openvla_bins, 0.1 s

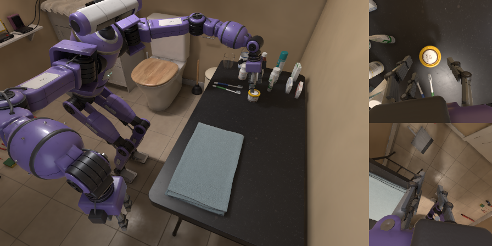R -199 273 615, 1 69 72, -100 -2 3, 40. L 408 -222 1225, 19 73 65, -38 67 -64, 88. Camera 833, 0 -69 -72

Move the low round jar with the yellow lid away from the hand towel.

128 128 128 128 128 128 79 132 137 135 128 129 127 175
